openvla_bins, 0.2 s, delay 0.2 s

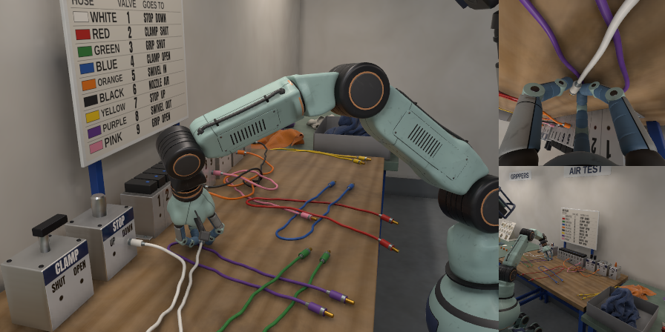R -113 157 977, 4 72 69, -99 -6 12, 10, tips 0 -24 147, 4 2 143, -9 5 147. Base. Camera 461, -1 -95 -30

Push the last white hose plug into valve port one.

128 128 128 128 128 128 54 128 132 124 124 126 121 131 126 121 128 128 128
